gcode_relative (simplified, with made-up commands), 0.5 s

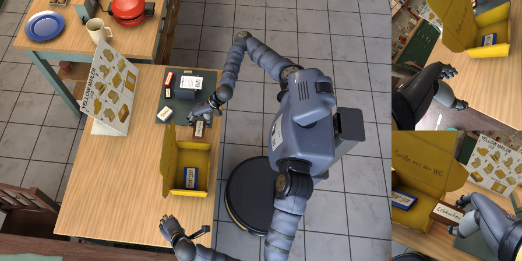R 448 -93 994, -1 30 -95, 100 2 0, 49, tips 16 15 124, 24 79 125, 6 79 125, -10 43 56, -22 42 51. L 484 394 1002, 0 0 -100, -67 74 0, 80, tips 15 1 125, 21 -94 125, 4 -94 126, -13 -95 122, -27 -96 107. Base. Camera 353 550 2304, 8 -42 -90, -99 -12 -3

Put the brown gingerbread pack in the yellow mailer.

T1 G91 G1 X12.9 Y118.1 Z-1.1 A0.0 B-0.4 C0.4 S35.0
